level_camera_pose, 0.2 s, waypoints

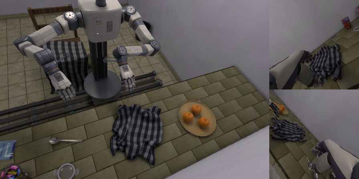R -253 782 483, 14 98 -15, 67 -21 -71, 35, tips 15 22 125, 21 71 125, 4 72 125, -12 73 122, -27 75 109. L 54 857 610, 15 93 -34, -37 38 85, 77, tips 15 -1 125, 21 -93 125, 4 -93 125, -12 -94 122, -28 -94 107. Camera 1044, 11 82 57, 99 -13 0
R437696371514598485567479429035t500500500i500500500m500500500r500500500l500500500 L513714402515593466463538585077t500500500i500500500m500500500r500500500l500500500

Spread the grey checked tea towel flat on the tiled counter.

R437702371514598485567479429035t500501500i500499500r500501500 L513720402515593465463538585078t500501500i500500501
